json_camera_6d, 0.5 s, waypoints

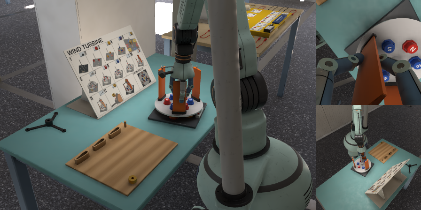R 89 -28 1241, -1 89 46, -1 -46 89, 5, tips 0 -16 146, 7 4 145, -7 4 145. Base. Camera 713, 0 -86 -50
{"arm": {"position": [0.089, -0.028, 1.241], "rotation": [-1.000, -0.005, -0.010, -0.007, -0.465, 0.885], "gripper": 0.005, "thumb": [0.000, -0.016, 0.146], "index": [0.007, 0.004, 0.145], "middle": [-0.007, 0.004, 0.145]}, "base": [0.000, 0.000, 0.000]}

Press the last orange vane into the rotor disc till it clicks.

{"arm": {"position": [0.089, -0.026, 1.241], "rotation": [-1.000, -0.005, -0.010, -0.007, -0.464, 0.886], "gripper": 0.011, "thumb": [0.000, -0.020, 0.146], "index": [0.010, 0.005, 0.145], "middle": [-0.010, 0.006, 0.145]}, "base": [0.000, 0.000, 0.000]}
